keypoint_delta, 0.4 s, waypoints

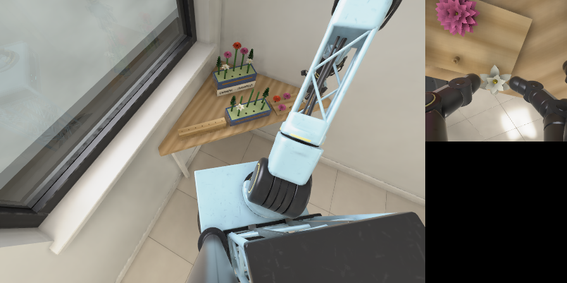R 554 816 670, 3 100 2, 85 -4 53, 39, tips 0 -33 176, 30 97 176, 0 28 178, -30 106 172. Camera 1667, 0 90 43, 100 0 0

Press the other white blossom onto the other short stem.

R361422461511499511493500483t500509498i500500500m500486496r500503498
